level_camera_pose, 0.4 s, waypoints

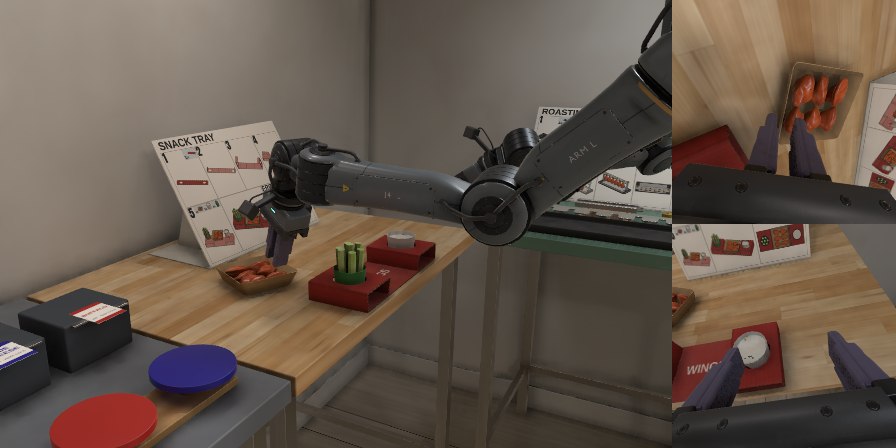R 225 325 1316, -71 57 41, 50 0 87, 94. L -113 378 1093, -21 92 32, -52 -38 76, 17. Base. Camera 461, 0 28 96, 100 1 0
R556581579429557541550500587094 L472595523479592532448462576017 B500500500

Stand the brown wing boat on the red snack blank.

L468607527478592532448462576017
